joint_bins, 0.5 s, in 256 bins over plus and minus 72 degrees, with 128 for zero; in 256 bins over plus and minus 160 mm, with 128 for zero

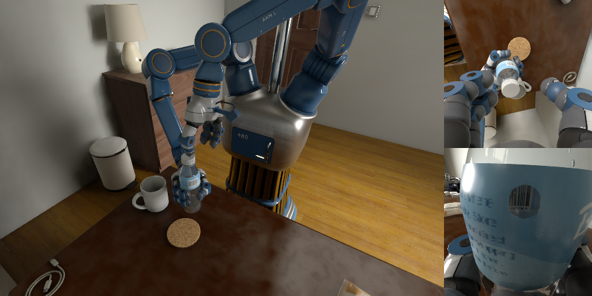R joints 23 79 9 99 114 67 -106, 548 -18 797, 69 72 0, 72 -69 0, 14, tips 0 -19 113, 15 17 114, -15 18 114. L joints -7 43 23 92 -48 54 -128, 532 6 982, 20 -3 -98, 98 -2 20, 54, tips 0 39 116, 15 -37 117, -16 -38 117. Torso joints 155. Camera 887 272 1271, -71 -41 -57, -51 86 2

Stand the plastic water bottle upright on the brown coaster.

125 138 141 123 169 135 102 1 128 128 128 128 128 128 128 128 128 131 105 111 161 90 84 156 120 128 128 128 128 128 128 128 128 128 128
